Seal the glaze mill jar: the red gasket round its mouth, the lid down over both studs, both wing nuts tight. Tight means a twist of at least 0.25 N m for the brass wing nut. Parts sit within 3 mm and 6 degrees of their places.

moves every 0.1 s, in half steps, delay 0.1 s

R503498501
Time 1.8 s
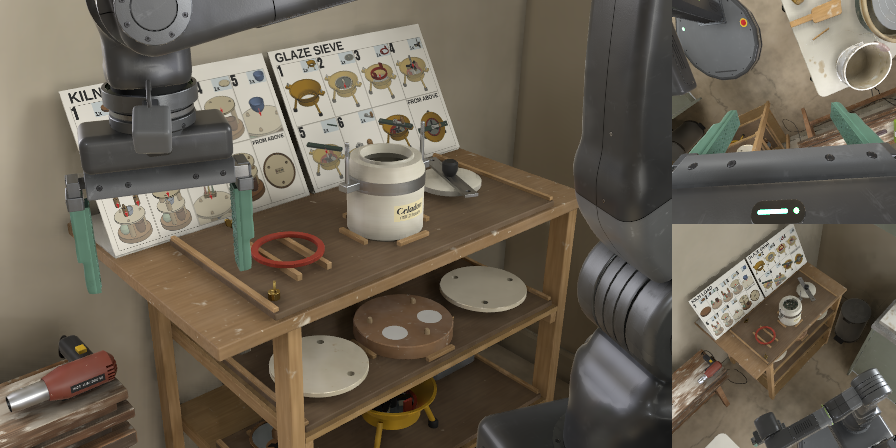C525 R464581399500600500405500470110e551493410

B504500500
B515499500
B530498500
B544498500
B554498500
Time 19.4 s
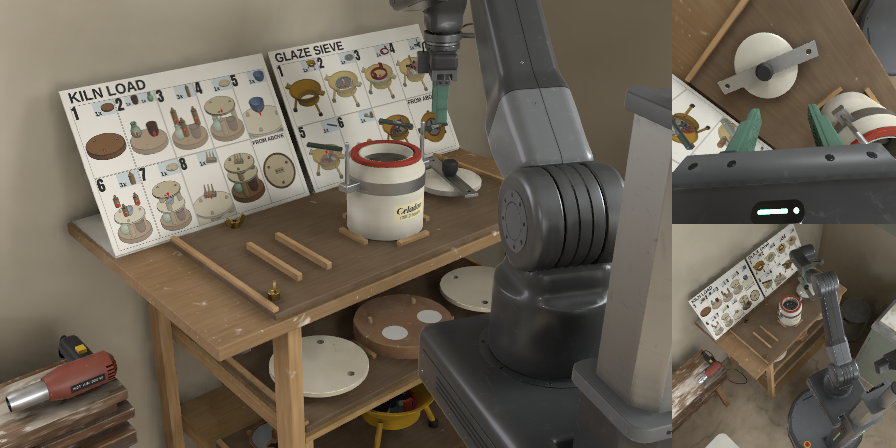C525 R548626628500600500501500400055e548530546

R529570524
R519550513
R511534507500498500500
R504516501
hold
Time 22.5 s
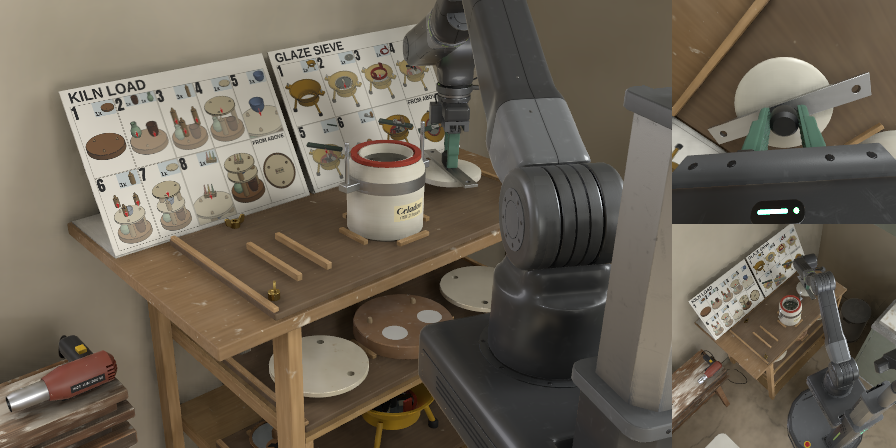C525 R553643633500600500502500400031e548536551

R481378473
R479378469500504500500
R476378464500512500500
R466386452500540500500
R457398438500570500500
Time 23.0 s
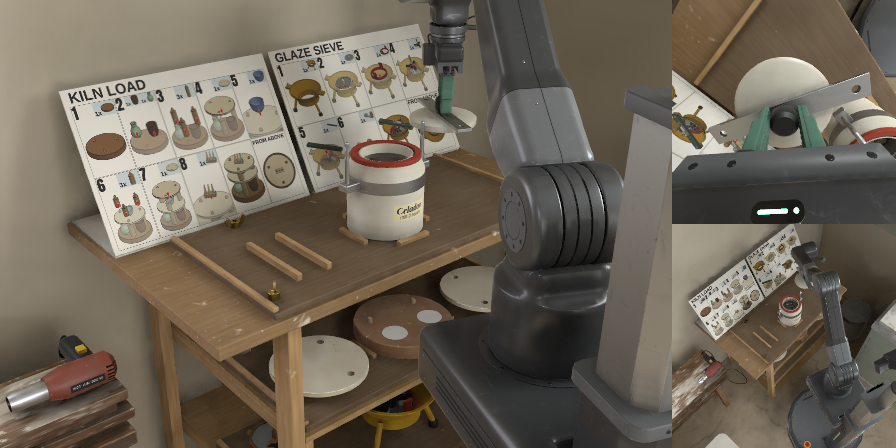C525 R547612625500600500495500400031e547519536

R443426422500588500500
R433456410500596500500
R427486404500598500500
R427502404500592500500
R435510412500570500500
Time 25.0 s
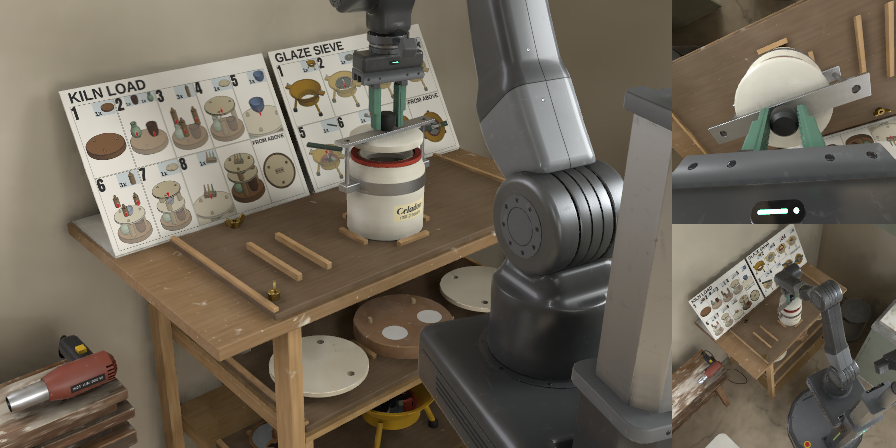C525 R519614588500600500408500461031e538505512

R501502497
hold
hold
hold
R501504497
R501512497
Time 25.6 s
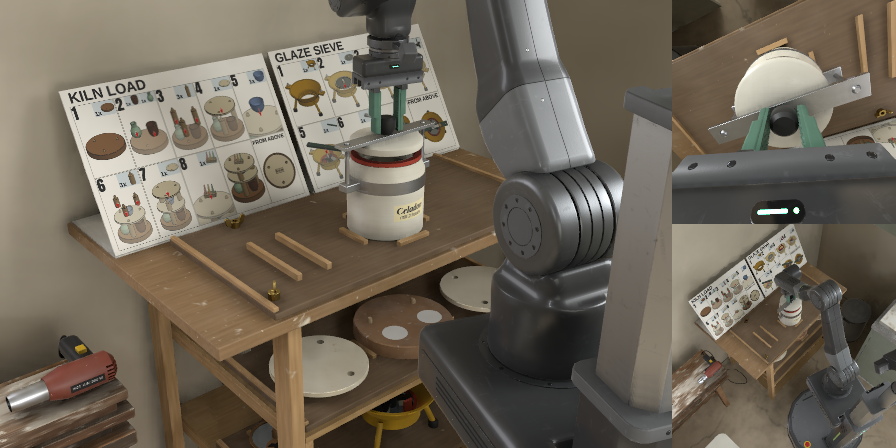C525 R519615588500600500408500461031e538505513

R501514497
R501514497500500500521
hold
hold
hold
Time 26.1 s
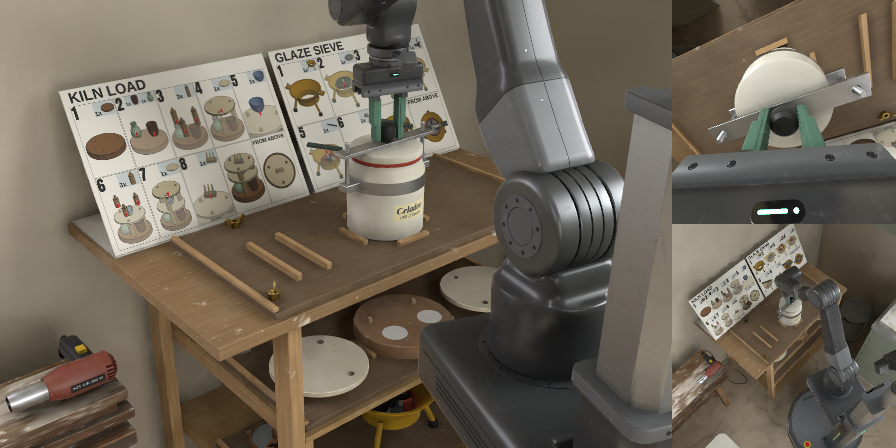C525 R519618588500600500408500461033e537506514

hold
hold
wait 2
R499478498
R501456496500500500475
R503432482500502500500
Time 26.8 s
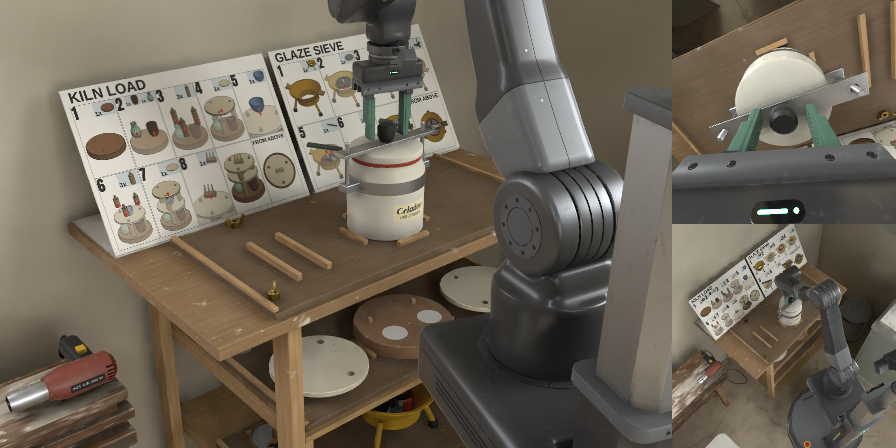C525 R519614588500600500408500461052e538505512

R503424465500506500500
R485444442500512500500
R460478423500520500500
R437508411500530500500
R427524406500536500500
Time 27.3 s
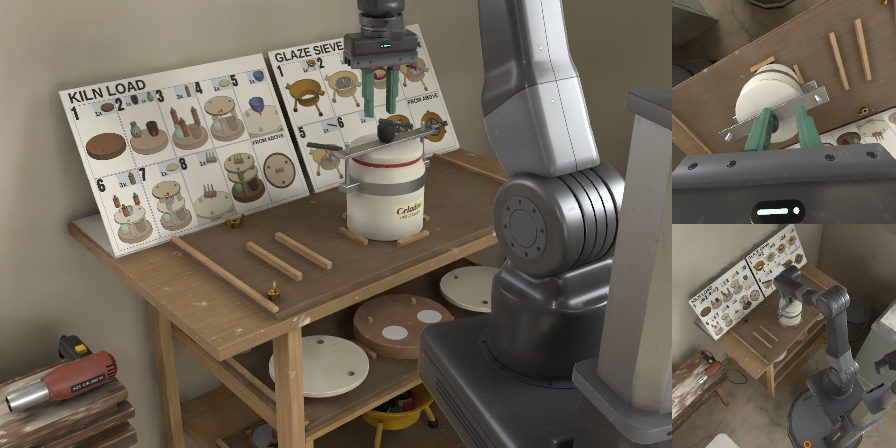C525 R511604572500600501403501475027e540498497

R424530403498540501500
R423532401498540501500
R422540403501540502500
R425552405501540502500
R429568412499540503500
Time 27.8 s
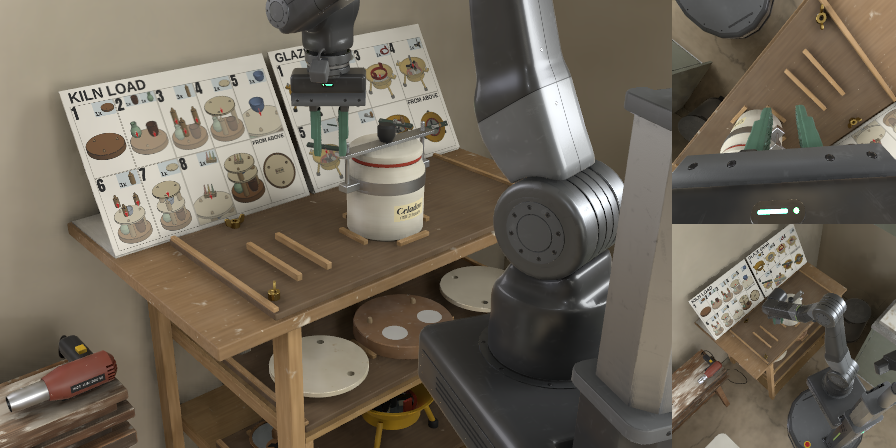C525 R491615546501600501401501512027e533497488

R433580419499540503500
R442592426498538501500
R450598436500532500500
R463596451501522502500
R476588464499514503500
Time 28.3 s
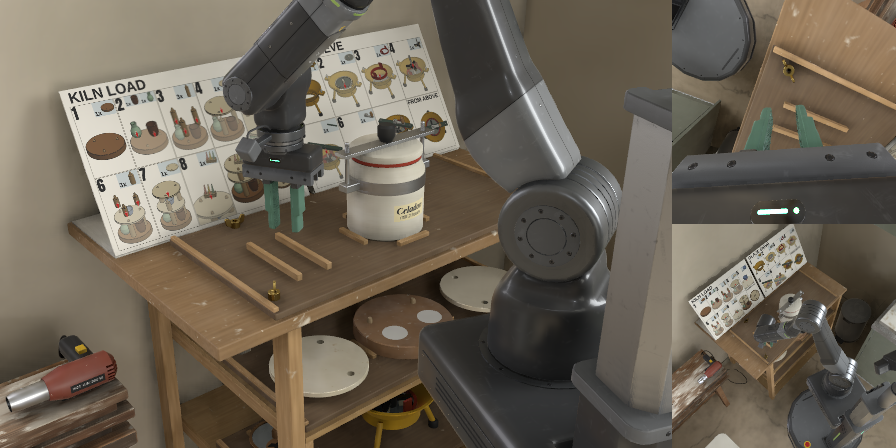C525 R476639528501600501409501541027e514505489

R486568477
R492546488
R498522494
hold
R502500499
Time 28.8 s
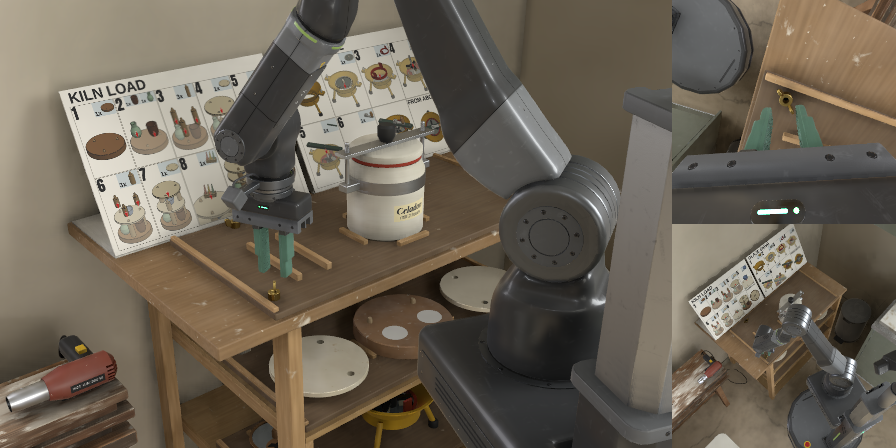C525 R474649525500600500410500544027e506511491

hold
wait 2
R501522502
R499546503
R499550503
R501536502
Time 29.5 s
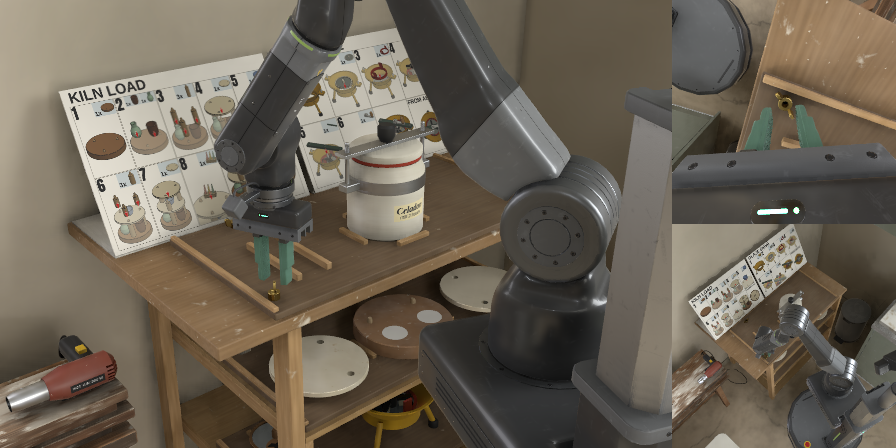C525 R473656525500600500410501544027e500515494

R502520499
hold
hold
R502498499500500500473
hold
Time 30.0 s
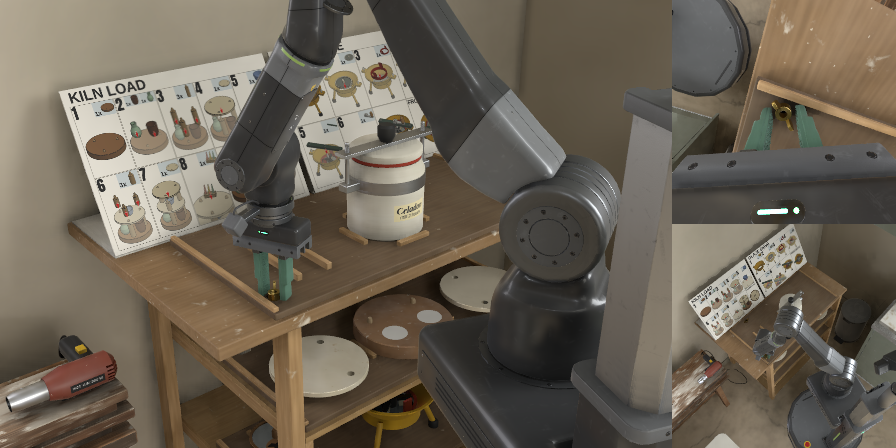C525 R473660525500600500410500544027e498517495

hold
hold
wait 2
R502480499
R505458503
R513434521
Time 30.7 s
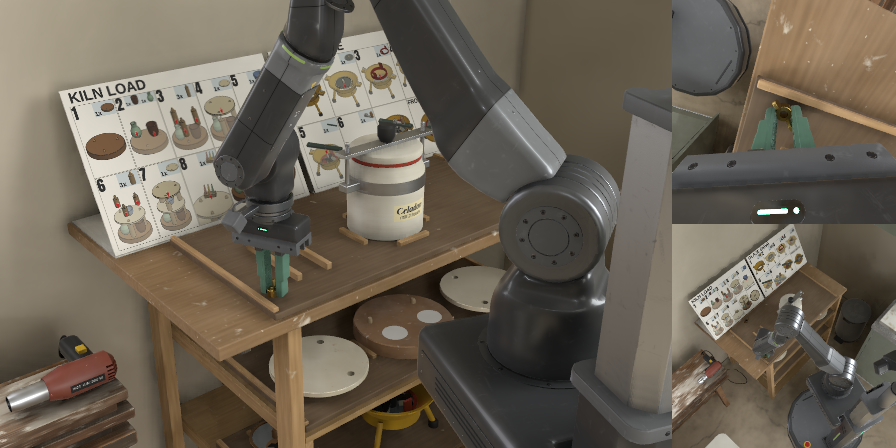C525 R473656526500600500410500544017e501515494

R522420541
R534414565
R543418579
R547424586
R548426588502500499500
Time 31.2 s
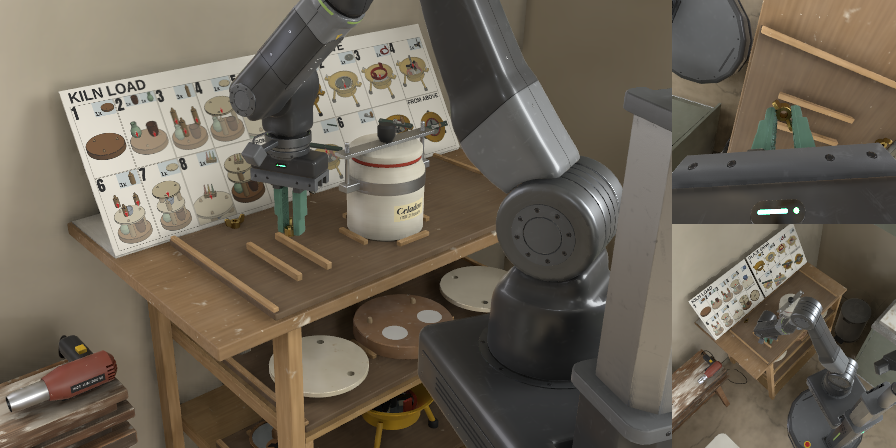C525 R482635543500600499410500544017e518505496

R549424585
R549422585
R549422585
R547424586
R545440580
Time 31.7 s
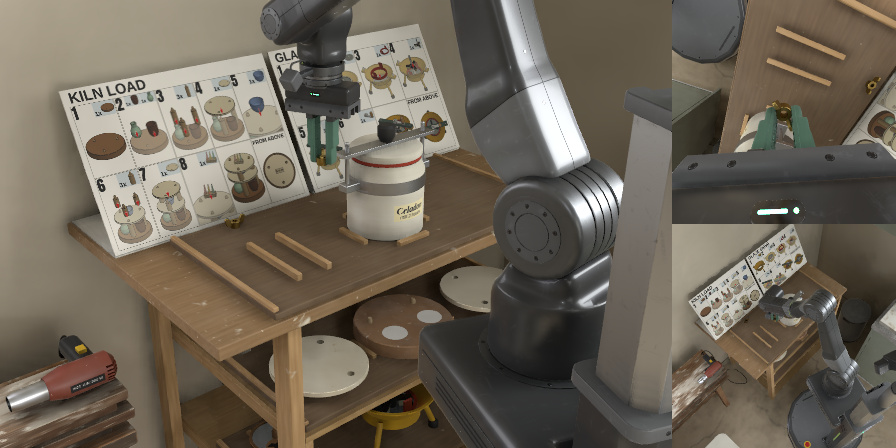C525 R494614566500600500410500544017e531502500

R540460571
R530484553
R520502536
R510506518
hold
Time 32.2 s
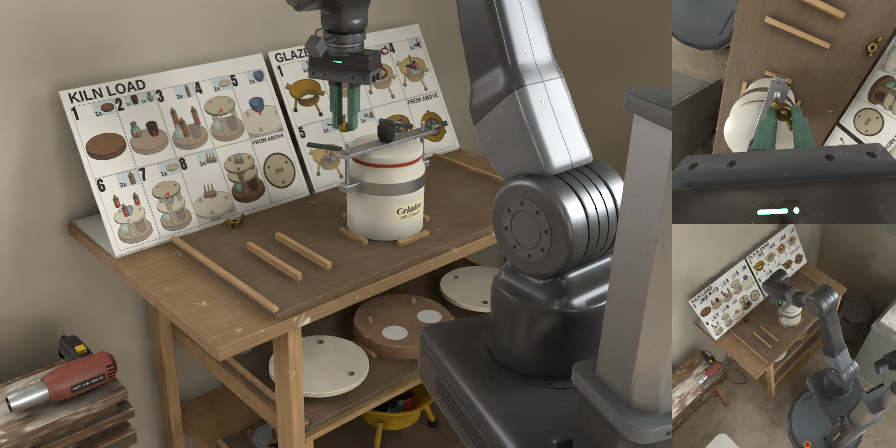C525 R501610579500600500410500544017e532504506

hold
hold
hold
R504510486
R509522476
R508524480
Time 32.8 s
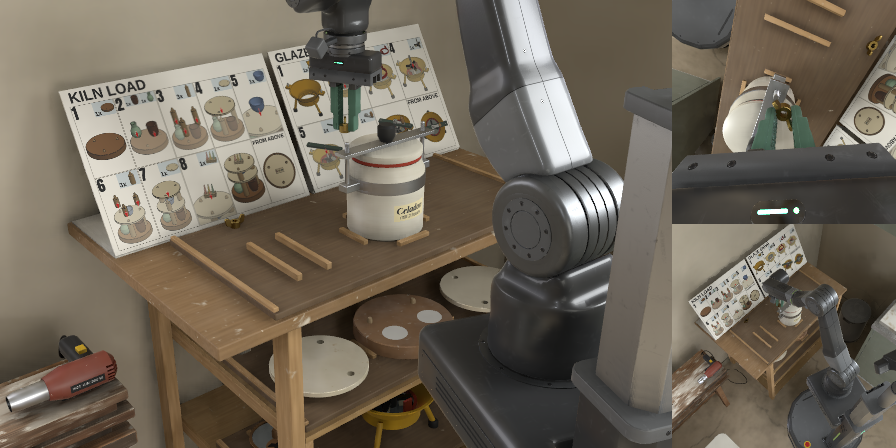C525 R501612577500600500410500544017e532503505

R503520491
R501520497
R501518497500502500500
R501510497500512500500
R502502499500522500500
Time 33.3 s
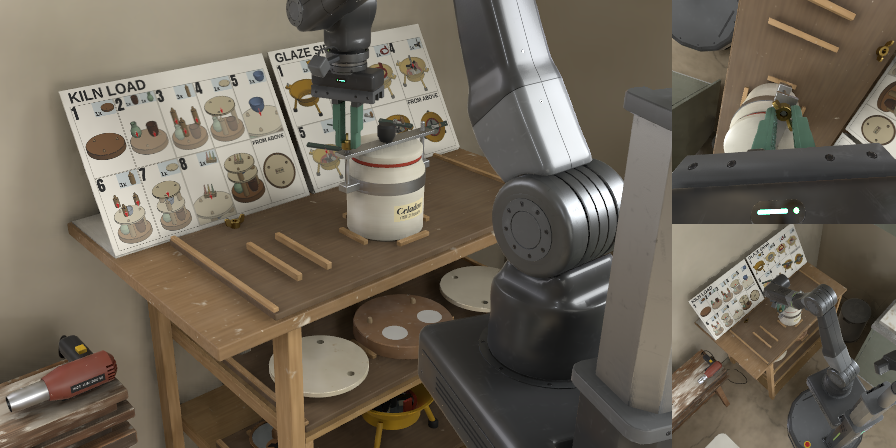C525 R502617575500600500411500545017e531504507

R501504497500526500500
R503504497500526500500
R503504497500528500500
R503502497500526500500
R503502497500516500500
